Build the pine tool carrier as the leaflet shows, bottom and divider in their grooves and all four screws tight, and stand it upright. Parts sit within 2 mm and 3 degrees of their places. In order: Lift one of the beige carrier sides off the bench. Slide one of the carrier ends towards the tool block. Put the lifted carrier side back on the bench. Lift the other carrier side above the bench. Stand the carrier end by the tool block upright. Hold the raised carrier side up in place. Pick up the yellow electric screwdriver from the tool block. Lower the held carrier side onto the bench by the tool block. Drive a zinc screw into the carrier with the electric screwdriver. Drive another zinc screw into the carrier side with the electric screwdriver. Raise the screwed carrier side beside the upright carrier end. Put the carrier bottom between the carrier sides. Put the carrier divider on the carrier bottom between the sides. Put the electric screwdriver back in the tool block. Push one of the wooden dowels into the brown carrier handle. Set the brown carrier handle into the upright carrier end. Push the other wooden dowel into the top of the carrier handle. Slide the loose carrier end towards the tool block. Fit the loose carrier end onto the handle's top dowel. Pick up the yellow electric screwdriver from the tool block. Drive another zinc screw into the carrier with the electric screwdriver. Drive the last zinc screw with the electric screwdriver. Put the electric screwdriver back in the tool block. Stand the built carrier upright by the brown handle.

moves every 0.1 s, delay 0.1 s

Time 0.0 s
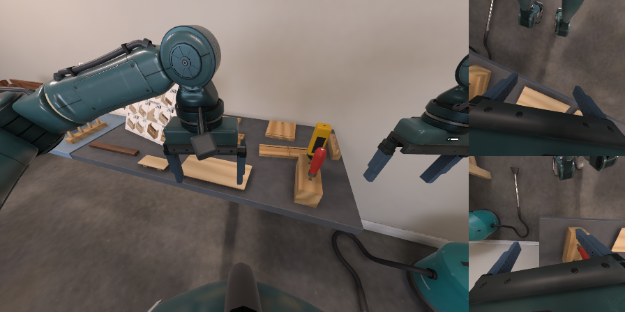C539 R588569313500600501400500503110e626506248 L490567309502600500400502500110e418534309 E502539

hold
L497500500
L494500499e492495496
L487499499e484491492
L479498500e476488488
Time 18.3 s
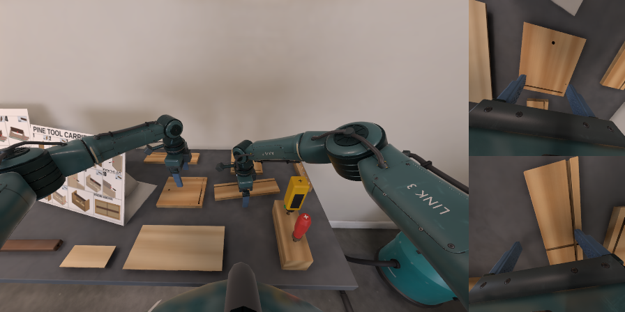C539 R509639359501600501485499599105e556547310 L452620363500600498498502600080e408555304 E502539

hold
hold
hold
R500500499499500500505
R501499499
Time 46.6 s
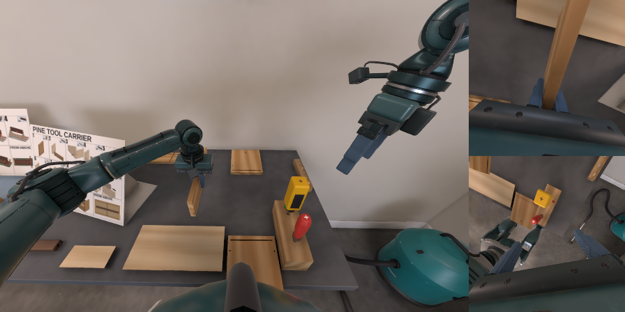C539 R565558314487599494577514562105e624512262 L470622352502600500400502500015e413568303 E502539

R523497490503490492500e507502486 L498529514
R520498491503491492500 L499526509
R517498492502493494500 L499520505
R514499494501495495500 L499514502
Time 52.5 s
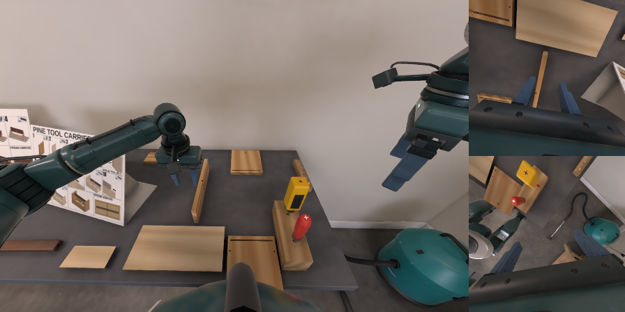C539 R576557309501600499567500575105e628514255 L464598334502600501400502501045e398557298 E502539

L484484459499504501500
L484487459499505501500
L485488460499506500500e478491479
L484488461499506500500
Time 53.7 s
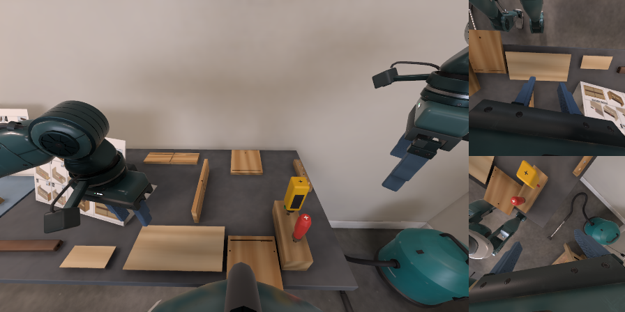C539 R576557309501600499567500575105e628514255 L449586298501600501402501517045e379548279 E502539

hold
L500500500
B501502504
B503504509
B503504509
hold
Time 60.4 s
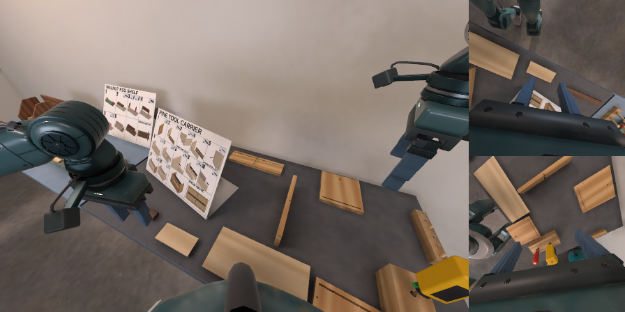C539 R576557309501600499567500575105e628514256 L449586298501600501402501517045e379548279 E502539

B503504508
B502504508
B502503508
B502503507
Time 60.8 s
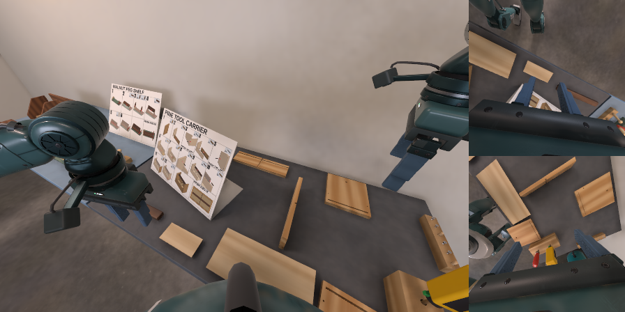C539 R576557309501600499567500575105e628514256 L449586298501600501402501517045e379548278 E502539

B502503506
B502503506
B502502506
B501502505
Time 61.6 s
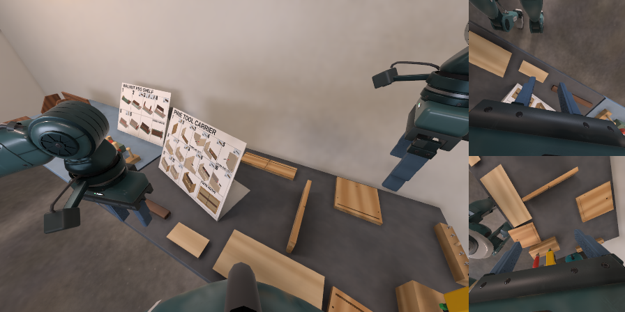C539 R576557309501600499567500575105e628514256 L449586298501600501402501517045e380548279 E502539

hold
B501501502
hold
hold
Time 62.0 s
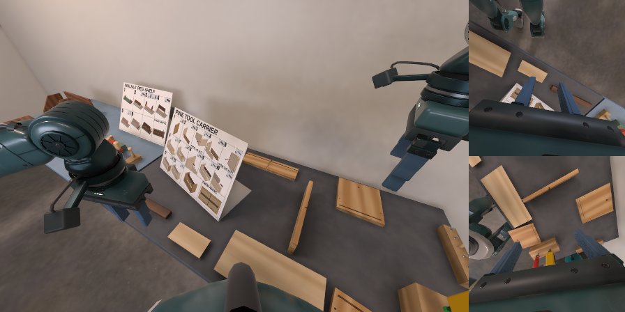C539 R576557309501600499567500575105e628514256 L449586298501600501402501517045e379548279 E502539

B502503507
B506510522
B512517540
B516524554
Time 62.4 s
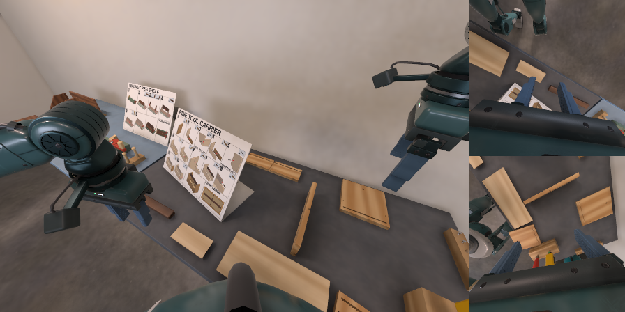C539 R576557309501600499567501575105e625514259 L449586298501600501402501517045e377548278 E502539

B518528562
B518529564
B517527561
B514522551
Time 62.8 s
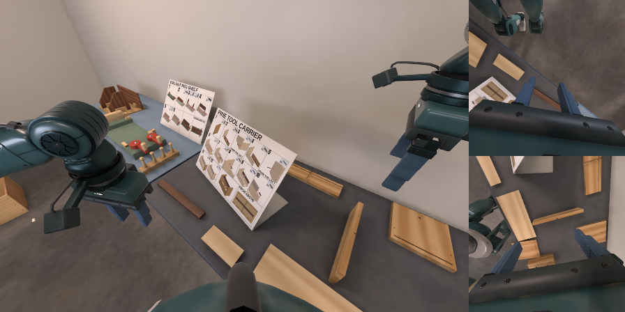C539 R576557309501600498567500575105e626514259 L449586298501600501402501517045e377548277 E502539

B510515536
B505507518
hold
hold
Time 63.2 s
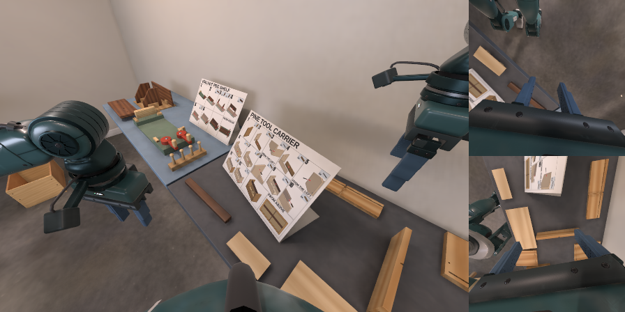C539 R576557309501600498567500575105e628514255 L450586298501600501402501517045e380548278 E502539

hold
hold
hold
hold
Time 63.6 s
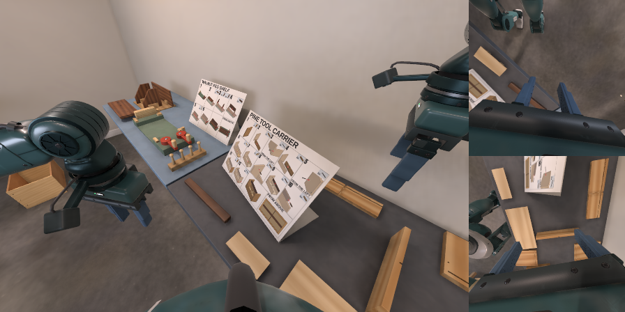C539 R576557309501600499567500575105e628514255 L449586298501600501402501517045e380548279 E502539

R503502502500500500505
R507504505
R513508509500501500500
R519511513
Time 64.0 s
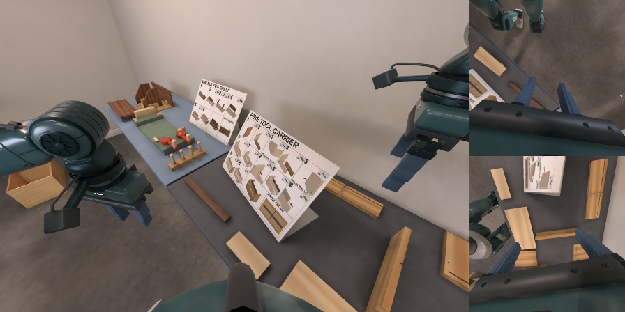C539 R578558311501600499567500575110e629516255 L449586298501600501402501517045e380548279 E502539

R525514517500502500500
R529517521500502500500
R533519523500502500500
R535519522501503500500
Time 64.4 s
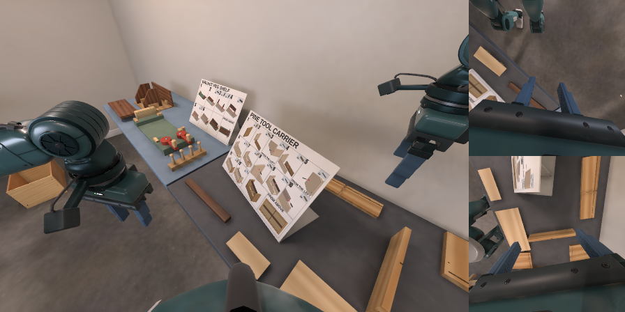C539 R590565318501600498569501573110e630520256 L449586298501600501402501517045e380548279 E502539

R535520522e502506501
R535521522501502499500
R535520524500502499500
R533521524500503500500e498510511
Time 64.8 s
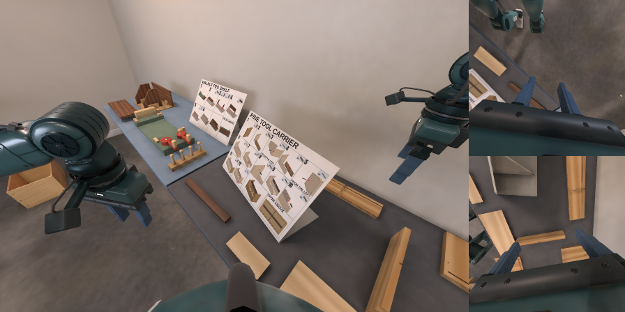C539 R605574328501600499571500570110e630523257 L449586298501600501402501517045e379548279 E502539

R531522523
R528524522501502500500
R523526524
R518530525
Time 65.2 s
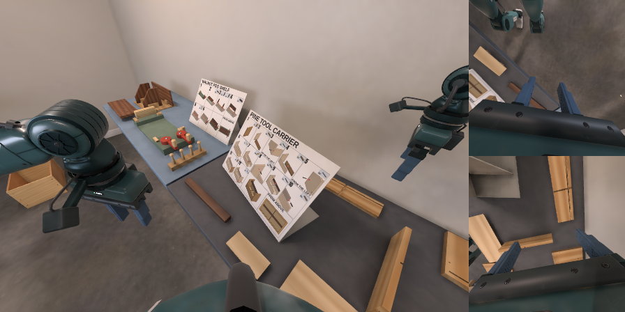C539 R618583338500600499573501568110e629526264 L449586298501600501402501517045e380548279 E502539

R512534524
R508538522
R505539521
R504540521
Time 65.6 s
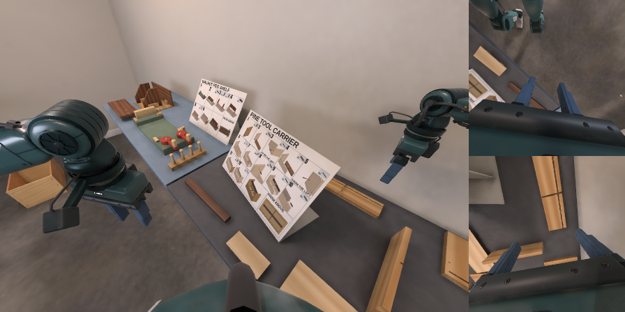C539 R623598347500600499573501568110e624531274 L449586298501600501402501517045e380548279 E502539

R503540518
R503541514
R501542509
R499541505e491517513
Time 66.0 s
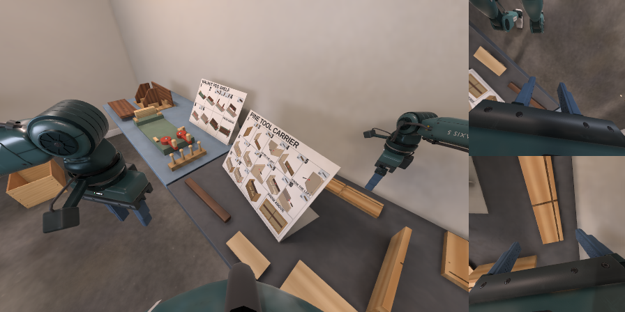C539 R625616354500600499573501568110e619539282 L449586298501600501402501517045e380548279 E502539

R499536503
R499528502
R499520501
R499511501
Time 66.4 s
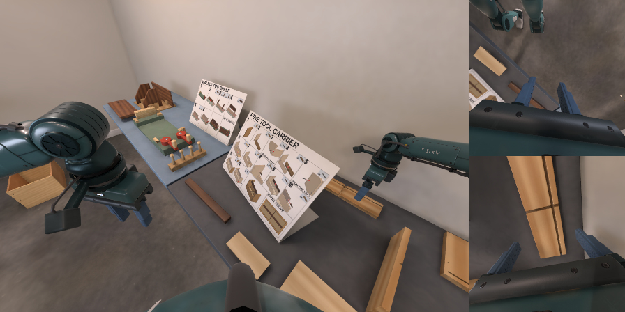C539 R624631355500600499573500568110e616546286 L449586298501600501402501517045e379548279 E502539

R499505500
R500501500
hold
hold
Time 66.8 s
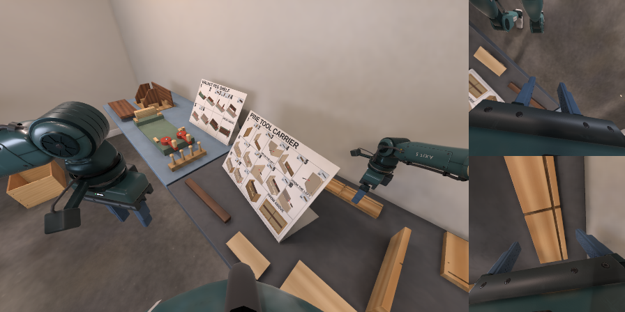C539 R624633356500600499573500568110e616546286 L449586298501600501402501517045e379548279 E502539

R500500500
R500501500
R500503500
R500504500
R500505500500501500500
R500506500
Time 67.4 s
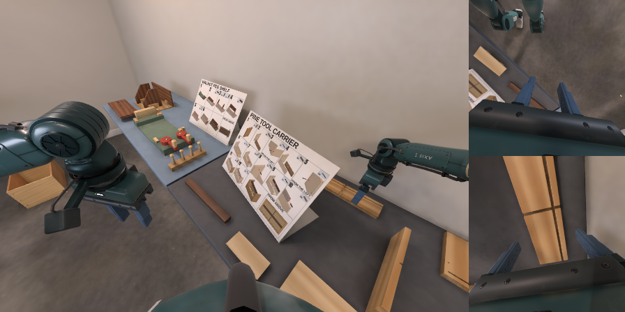C539 R624634356500600499573500568110e616547286 L449586298501600501402501517045e380548279 E502539

R500506500
R500506500
R500506500
R500506500500500499500
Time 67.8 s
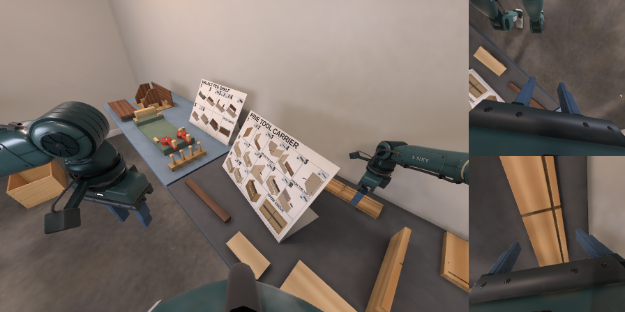C539 R624637356500600499574500567110e615549287 L449586298501600501402501517045e380548279 E502539

R501505500
R501505499
R500505499
R500505500
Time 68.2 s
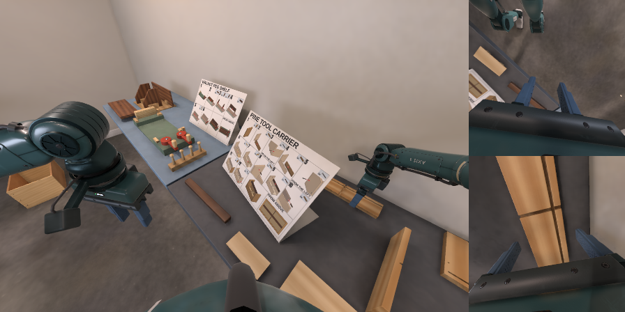C539 R625639355501600499574500567110e615550287 L449586298501600501402501517045e379548279 E502539

R500505501
R501506500
R501506500
R501504500
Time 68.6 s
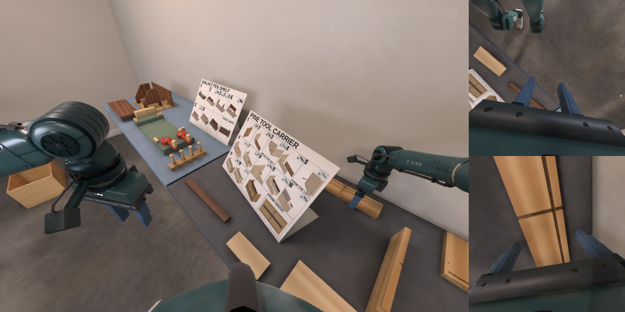C539 R625641355501600499574500567110e614552288 L449586298501600501402501517045e380548279 E502539

R500502500
hold
hold
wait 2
R500500500499500500460
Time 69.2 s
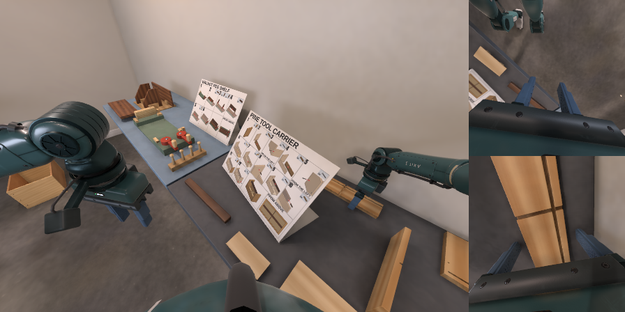C539 R625642355501600499574500567110e613552288 L449586298501600501402501517045e379548279 E502539

R500500500499500500460
R500500500500500500460
R500500500500500500460
R500500500500500500460
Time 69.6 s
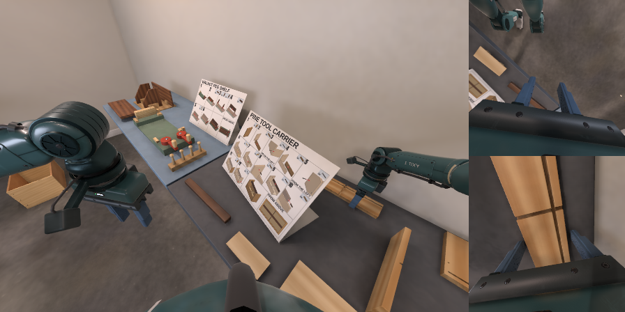C539 R625642355501600498574500567082e613552288 L449586298501600501402501517045e379548279 E502539

R500500500500500500460
R500500500500500500490
R500500500500500500490
R500500500500500500490
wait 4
R500498500
R500495500
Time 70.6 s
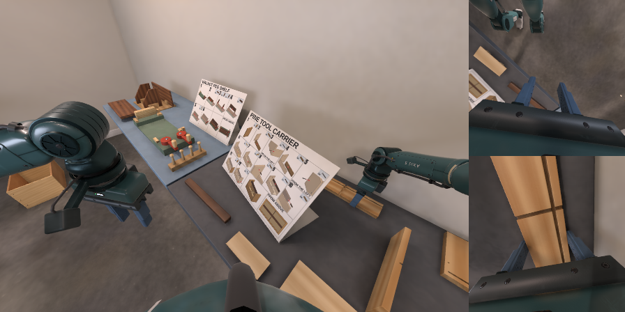C539 R625642355501600498574500567075e613552288 L449586298501600501402501517045e379548279 E502539

R499490500
R498485500
R499478498
R500472496
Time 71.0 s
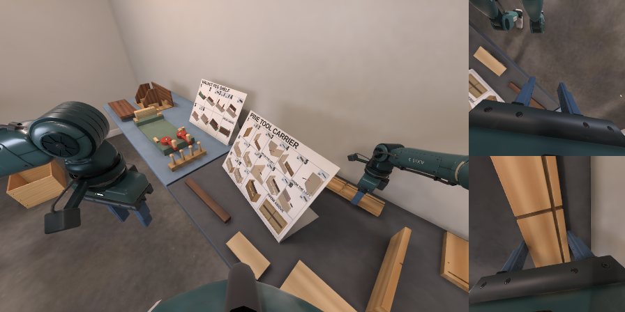C539 R624636355502600498574500567075e615548287 L449586298501600501402501517045e379548278 E502539

R501468493
R502465490500501501500
R504462487e515478480
R504461485501501501500
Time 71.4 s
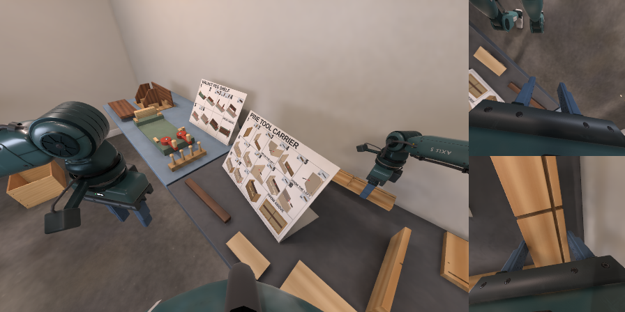C539 R625621351501600498575500567075e621540280 L449586298501600500402501517045e379548278 E502539

R504460484e516487475
R505460484500501500500
R504459484
R501460483500501501500
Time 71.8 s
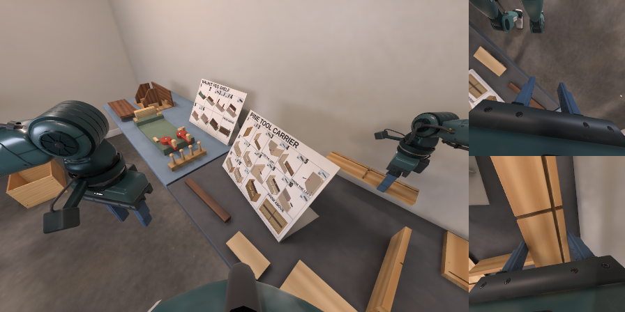C539 R627603344501600499575499566075e627534269 L449586298501600501402501517045e379548279 E502539

R498462480500502501500
R496463478
R493465476499501500500
R490467474499501500500
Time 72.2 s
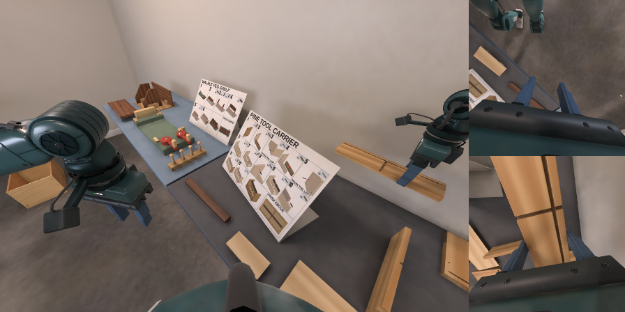C539 R626588335501600499577500564075e632531259 L449586298501600501402501517045e379548279 E502539

R487469472500502500500
R486469471
R486469472500501501500
R485468473499501501500
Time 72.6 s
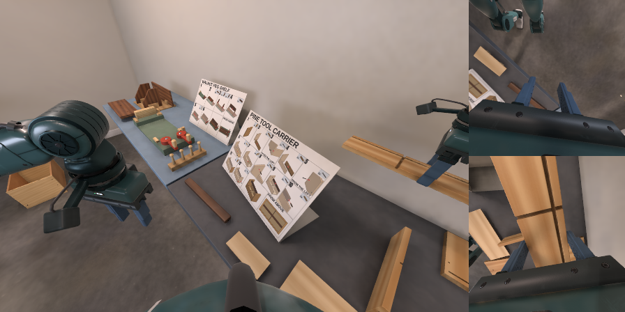C539 R620574323501600500578499563075e635533249 L449586298501600500402501517045e379548279 E502539

R485469474499502500500e502497486
R486471475
R489474478500501501500
R491479482
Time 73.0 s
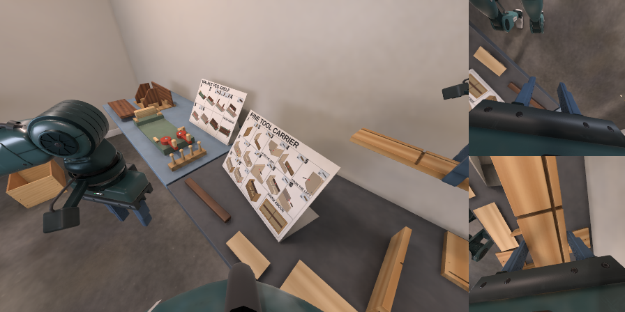C539 R615562312501600500579499561075e636532243 L449586298501600501402501517045e380548279 E502539

R494486488
R496491494
R498496498
hold
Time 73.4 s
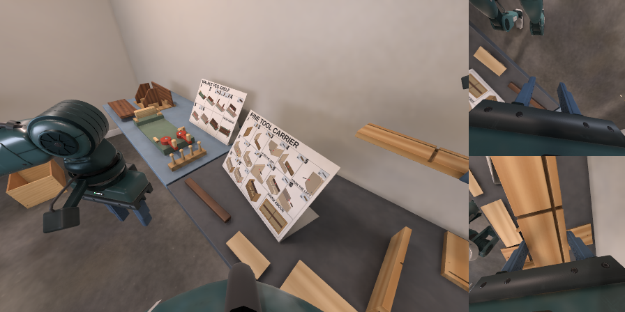C539 R613558308501600499579500561075e636532243 L449586298501600501402501517045e380548279 E502539

hold
B497501498
R499499500 B487506492
B474512484
B462519477
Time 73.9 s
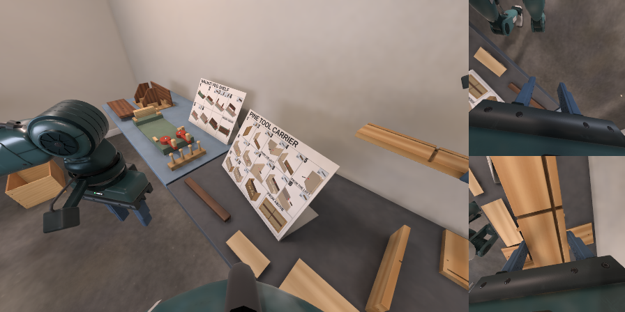C539 R613558308500600499579501561075e634532239 L449586298501600500402501517045e379548277 E502539

B453524472
B447527468
B446527467
B449525468
